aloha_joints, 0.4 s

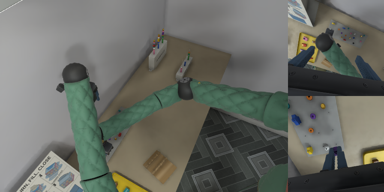R joints 61 27 -76 79 64 -84 -32, 865 -99 67, 0 0 -100, -99 14 0, 8. L joints 71 0 -52 70 56 -116 55, 889 -150 421, 0 0 -100, 0 -100 0, 110. Torso joints 835. Base. Camera 501 206 1123, 22 -56 -80, -94 -33 -2
[1.247, -0.003, -0.899, 1.228, 0.969, -2.032, 0.968, 1.00, 1.058, 0.470, -1.330, 1.379, 1.115, -1.473, -0.553, 0.07, 0.835, 0.000, 0.000, 0.000]

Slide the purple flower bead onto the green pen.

[1.247, -0.004, -0.899, 1.229, 0.969, -2.032, 0.970, 1.00, 1.050, 0.576, -1.329, 1.480, 1.134, -1.471, -0.557, 0.07, 0.835, 0.000, 0.000, 0.000]
